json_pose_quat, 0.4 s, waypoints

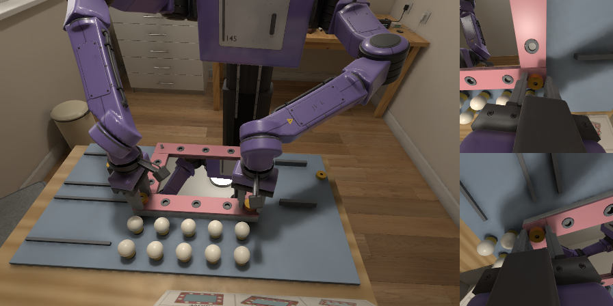R 584 -233 881, 0 0 -100, -100 9 0, 36. L 565 44 881, 0 0 -100, 17 99 0, 36. Base. Camera 920 18 1398, -71 -6 -70, -11 99 3
{"right": {"position": [0.584, -0.233, 0.881], "rotation": [0.000, 0.675, -0.737, 0.000], "gripper": 0.036}, "left": {"position": [0.565, 0.044, 0.881], "rotation": [0.002, 0.085, 0.996, -0.001], "gripper": 0.036}, "base": [0.000, 0.000, 0.000]}

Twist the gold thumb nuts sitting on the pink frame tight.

{"right": {"rotation": [0.000, 0.786, -0.618, -0.001]}, "left": {"position": [0.564, 0.043, 0.881], "rotation": [0.002, -0.047, 0.999, -0.001]}}
